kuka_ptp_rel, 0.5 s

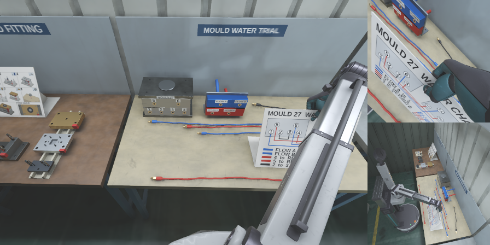R joints 38 99 230 9 -98 -44, 595 -393 233, -50 2 -87, 86 17 -49, 0, tips 16 44 120, 20 57 121, 2 53 122, -12 54 119, -27 56 107. Torso joints 695. Base. Camera 32 171 823, 66 2 -75, 2 -100 0

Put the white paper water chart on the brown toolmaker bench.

PTP_REL {A1 -1.59, A2 2.81, A3 -8.2, A4 -1.62, A5 -4.64, A6 3.89}
SET_thumb({thumb_x 2.2, thumb_y 10.7, thumb_z -10.2})
SET_index({index_x -0.1, index_y -8.5, index_z -4.3})
SET_middle({middle_x 0.7, middle_y -7.1, middle_z -2.6})
SET_ring({ring_x 0.8, ring_y -8.4, ring_z -2.6})
SET_little({little_x 0.0, little_y -3.1, little_z 0.0})
